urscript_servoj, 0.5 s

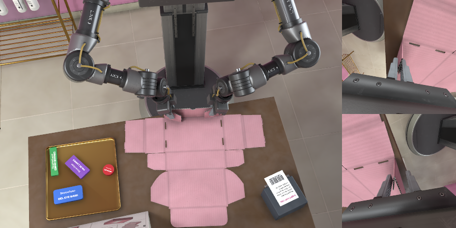R joints 68 23 -107 105 -54 -23 76, 403 -85 854, 1 25 -97, -100 4 0, 38. L joints 54 23 -83 99 -70 -29 64, 414 78 852, 0 -26 -96, 100 0 0, 9. Torso joints 868. Base. Camera 1203 -71 2391, -46 -1 -89, 6 100 -4
servoj([1.1870, 0.4014, -1.8726, 1.8257, -0.9346, -0.4004, 1.3190]) # right
rq_move(168) # right
servoj([0.9349, 0.4076, -1.4485, 1.7362, -1.2282, -0.4978, 1.1251]) # left
rq_move(234) # left
set_torso([0.868])
set_base([0.000, 0.000, 0.0000])

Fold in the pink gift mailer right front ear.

servoj([1.1813, 0.3750, -1.8676, 1.8058, -0.9412, -0.4009, 1.3293]) # right
rq_move(255) # right
servoj([0.9350, 0.4062, -1.4490, 1.7288, -1.2276, -0.4914, 1.1194]) # left
rq_move(255) # left
set_base([0.000, 0.000, 0.0002])
